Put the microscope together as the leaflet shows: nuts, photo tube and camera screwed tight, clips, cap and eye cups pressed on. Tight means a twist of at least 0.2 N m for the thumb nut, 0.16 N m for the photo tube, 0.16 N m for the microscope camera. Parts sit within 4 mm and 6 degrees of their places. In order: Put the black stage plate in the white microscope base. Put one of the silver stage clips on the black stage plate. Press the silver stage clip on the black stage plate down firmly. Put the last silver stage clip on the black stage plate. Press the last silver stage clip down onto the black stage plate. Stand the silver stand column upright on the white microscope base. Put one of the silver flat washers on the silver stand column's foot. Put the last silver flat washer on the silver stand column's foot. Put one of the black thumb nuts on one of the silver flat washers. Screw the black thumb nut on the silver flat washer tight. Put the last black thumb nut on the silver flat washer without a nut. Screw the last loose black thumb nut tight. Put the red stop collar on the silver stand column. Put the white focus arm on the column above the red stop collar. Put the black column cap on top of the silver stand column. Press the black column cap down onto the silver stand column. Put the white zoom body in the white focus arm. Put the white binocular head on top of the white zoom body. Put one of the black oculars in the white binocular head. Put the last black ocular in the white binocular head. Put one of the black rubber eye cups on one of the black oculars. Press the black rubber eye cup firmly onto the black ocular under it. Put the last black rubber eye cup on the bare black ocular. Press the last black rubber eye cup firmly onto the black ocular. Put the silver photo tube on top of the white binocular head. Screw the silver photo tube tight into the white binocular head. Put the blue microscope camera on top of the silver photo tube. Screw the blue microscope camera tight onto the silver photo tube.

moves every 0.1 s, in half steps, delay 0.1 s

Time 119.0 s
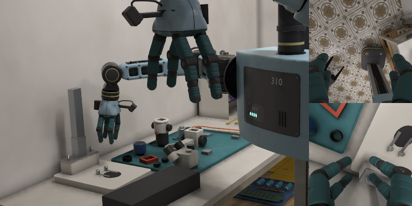C512 R458615662489599503474500403031t519476631i519524631m481524631r481476631e540556665 L510535443500600500454500589112t519566631i519434631m481434631r481566631e578515442

R547514487497610495500
R546514488496610496500e518502500
R546514488495610498500e521504501
R544514489495610498500e521506501
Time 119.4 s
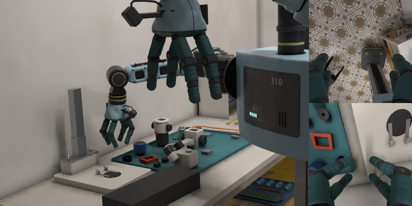C512 R465618660495600507422500437031t519476631i519524631m481524631r481476631e544555665 L509535443500600500454500589112t519566631i519434631m481434631r481566631e578515442

R544514489495610498500e521502501
R544514489495610498500e522504500
R545514491495610498500e530504501
R545514491494610501500e533508499
